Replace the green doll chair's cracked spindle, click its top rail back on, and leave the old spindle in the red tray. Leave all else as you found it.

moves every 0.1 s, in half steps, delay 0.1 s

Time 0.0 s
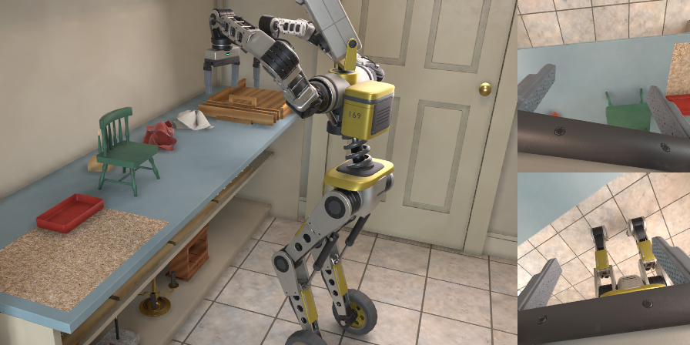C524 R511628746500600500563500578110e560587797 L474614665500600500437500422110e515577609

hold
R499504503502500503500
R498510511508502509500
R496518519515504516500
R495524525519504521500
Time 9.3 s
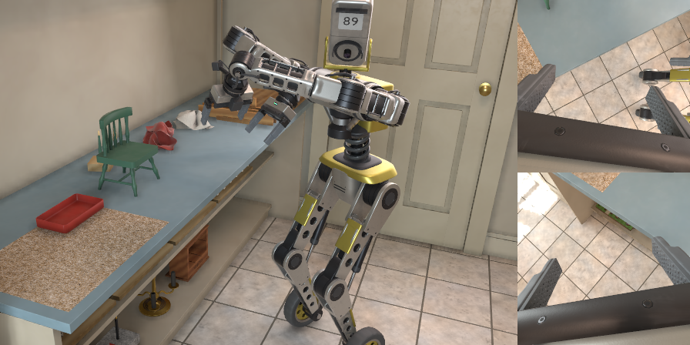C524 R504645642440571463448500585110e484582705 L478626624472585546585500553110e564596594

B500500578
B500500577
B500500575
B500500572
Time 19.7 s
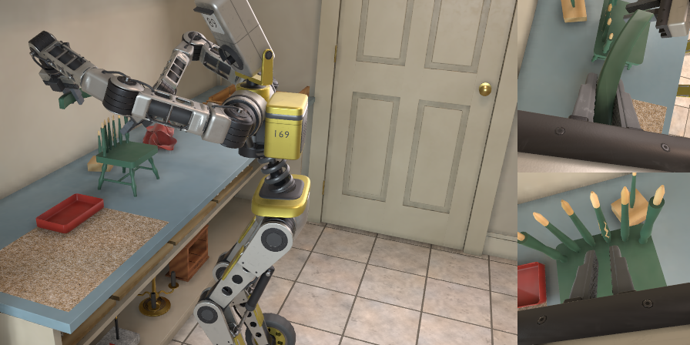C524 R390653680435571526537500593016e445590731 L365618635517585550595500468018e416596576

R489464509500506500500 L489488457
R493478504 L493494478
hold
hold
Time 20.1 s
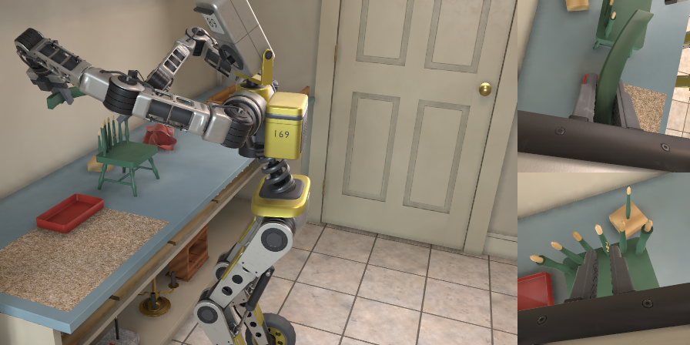C524 R388646681435571528540500592016e446588731 L363616627517585550595500468018e417595576

hold
R491510504
R481518508
R479520509
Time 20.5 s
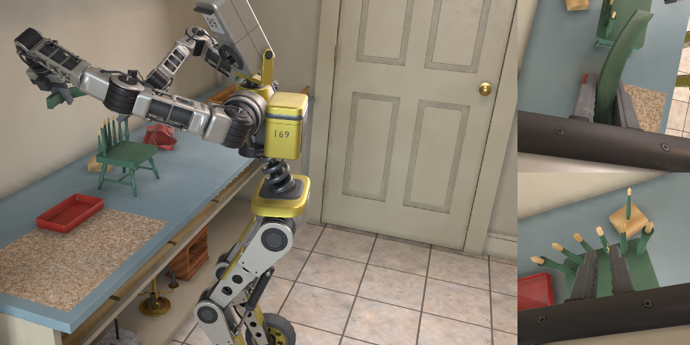C524 R387647682435571528540500592016e446588731 L363616628517585550595500468018e417595576

R482520509500502500500
R482520509
R481520508
R481520508
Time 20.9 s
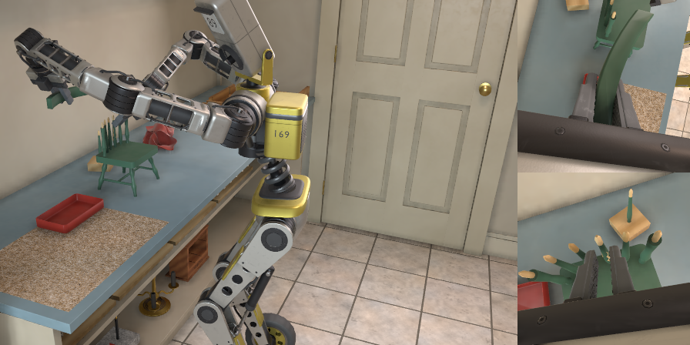C524 R382651684436571529541500591016e444591731 L363616628517585550595500468018e417595576

R485518507
R493510504
hold
hold
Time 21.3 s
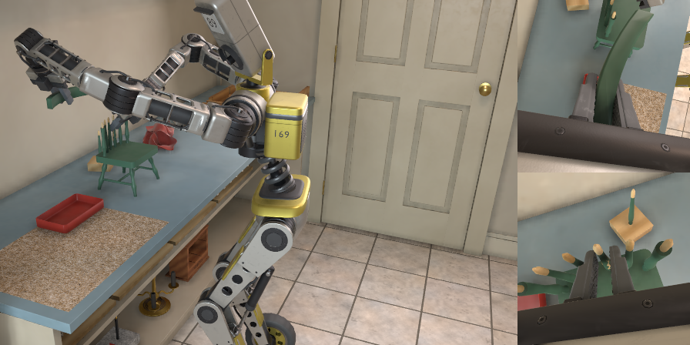C524 R379655685436571529541500591016e443593731 L363616628517585550595500468018e417595576

R500500500500500500484
hold
hold
hold
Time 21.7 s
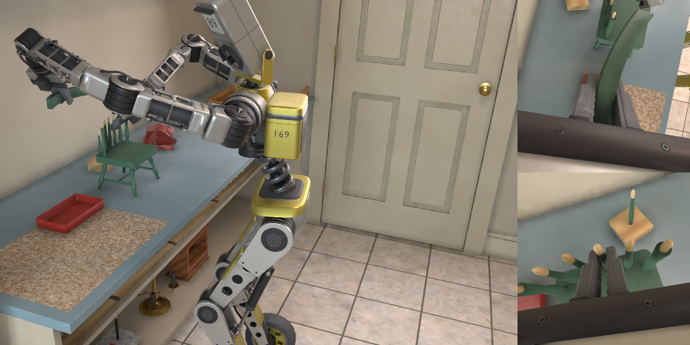C524 R379655685436571529541500591007e443593732 L363616628517585550595500468018e417595576

R500498500
R500484500
R500470500
R506462498
R515460493497502499500
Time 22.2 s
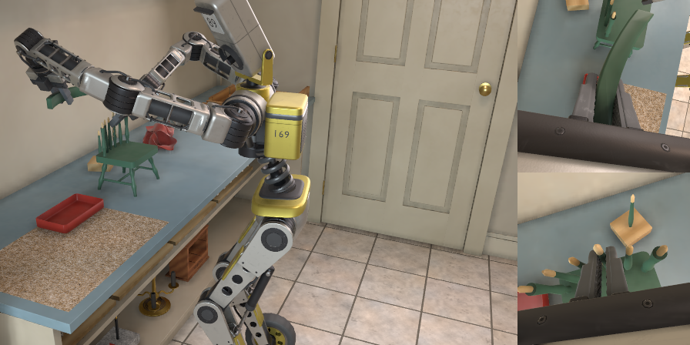C524 R380651685436571529541500591007e444592732 L363616628517585550595500468018e417595576

R540470481492508498500e512474497
R566484469487514499500
R574490459482518498500
R564494459478522495500
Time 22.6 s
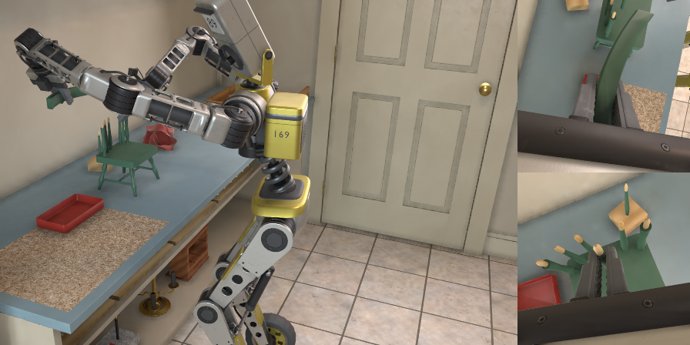C524 R390645680438573528547506588007e446587731 L363616628517585550595500468018e417595576

R542498461475524495500 L500500500
R519500464473526496500
R500502467472526497500
R489502469472526497500
